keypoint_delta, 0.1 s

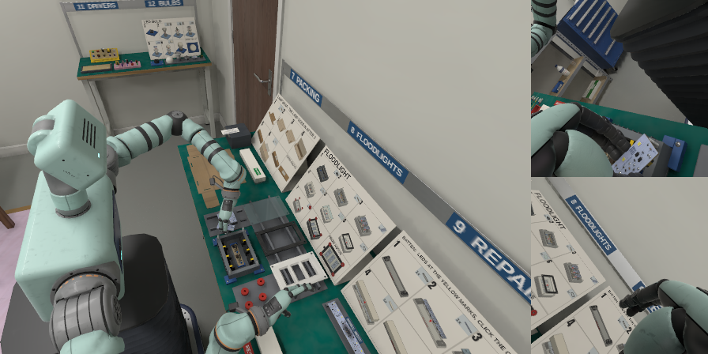R 115 748 348, 71 64 29, 52 -75 40, 81, tips 13 -10 103, 18 89 104, 3 90 105. L -114 844 663, -2 100 1, 11 -1 99, 23, tips 13 -21 104, 18 -56 105, 3 -57 104. Base. Camera 920, 3 67 74, 100 -4 0

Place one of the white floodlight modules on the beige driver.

R500500500t500500500i500500500m500500500 L509500489495500496508500505t500498500i500501500m500500500 B500500500
